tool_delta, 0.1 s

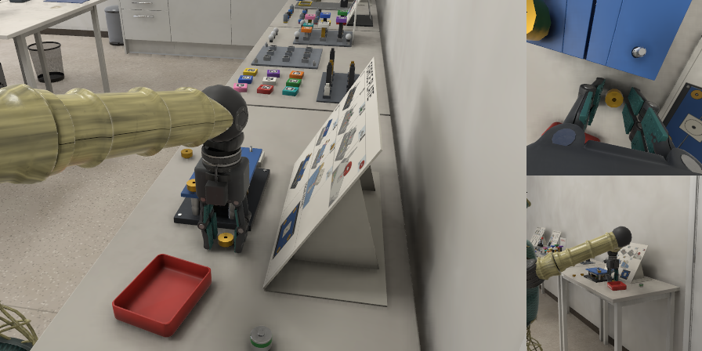R -64 516 687, 1 100 0, 98 -1 -18, 42. Base. Camera 1358, 0 50 87, 100 -1 0

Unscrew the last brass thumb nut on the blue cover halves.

R500500496500500500500 B500500500
